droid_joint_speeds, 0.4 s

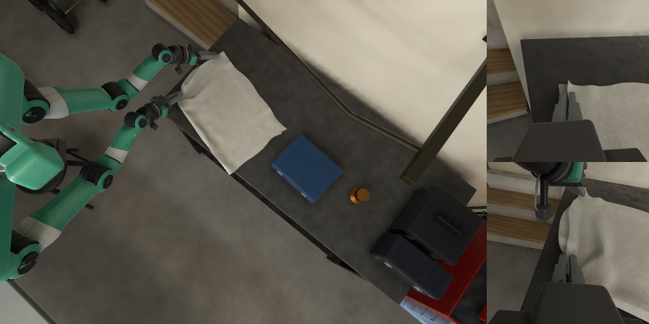R joints -63 45 38 -21 -30 23, 342 370 18, 52 63 -57, 78 -62 3, 5. L joints 40 29 70 23 -49 -10, 503 535 27, 77 27 -58, 48 -84 24, 2. Torso joints 257. Base. Camera 587 -144 1139, 0 19 -98, 100 -6 -1

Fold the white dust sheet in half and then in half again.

[0.02, 0.12, -0.13, 0.05, 0.01, -0.04, 1.00, -0.02, 0.15, -0.18, -0.07, -0.06, 0.04, 1.00, 0.001, 0.000, 0.000, 0.000]
